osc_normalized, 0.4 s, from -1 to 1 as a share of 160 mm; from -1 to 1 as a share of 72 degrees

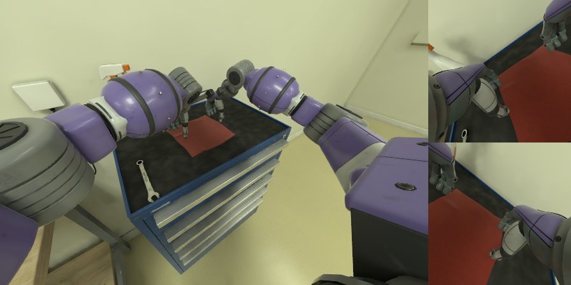R 606 -370 52, 1 0 -100, 100 7 1, 57, tips 15 11 124, 21 82 125, 4 83 125, -13 83 122. L 592 -199 54, 0 1 -100, -100 -6 0, 55, tips 15 -12 124, 21 -82 125, 4 -82 125, -13 -83 121. Camera 153 -49 372, 63 -44 -65, -57 -82 0

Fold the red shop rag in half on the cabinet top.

[0.003, -0.003, -0.002, 0.002, 0.002, -0.006, -0.18, 0.000, 0.000, 0.000, 0.000, 0.000, 0.000, 0.000, 0.000, 0.000, 0.000, 0.000, 0.000, 0.009, -0.017, -0.006, 0.000, 0.002, 0.002, -0.16, 0.000, 0.000, 0.000, 0.000, 0.000, 0.000, 0.000, 0.000, 0.000, 0.000, 0.000, 0.000]
